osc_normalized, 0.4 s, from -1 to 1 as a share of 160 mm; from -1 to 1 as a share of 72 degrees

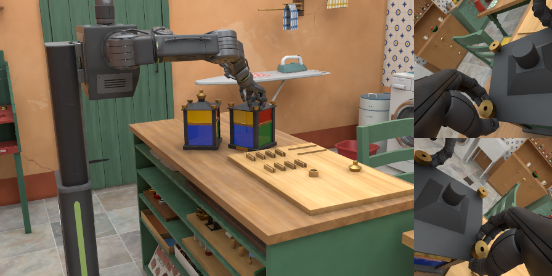R 621 28 192, 0 -1 -100, 100 9 0, 27, tips 11 19 105, 20 59 105, 5 58 105, -9 35 48, -18 35 44. L 671 197 192, -1 1 -100, -91 42 1, 25, tips 14 -20 105, 19 -57 105, 6 -58 105, -9 -35 47, -18 -35 42. Base. Camera -190 -1626 572, 33 91 -26, 94 -35 -3

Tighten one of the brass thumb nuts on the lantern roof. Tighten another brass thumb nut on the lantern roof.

[0.005, -0.001, -0.003, -0.004, 0.002, 0.552, 0.29, 0.007, 0.013, 0.000, 0.000, 0.007, 0.000, 0.000, 0.000, 0.000, 0.001, -0.002, 0.023, 0.005, -0.006, 0.020, 0.001, -0.002, 0.005, 0.001, 0.000, 0.552, 0.34, -0.009, -0.005, 0.000, 0.001, -0.006, 0.000, 0.000, -0.006, 0.000, 0.001, 0.004, 0.033, 0.001, 0.009, 0.032, 0.000, 0.000, 0.000]
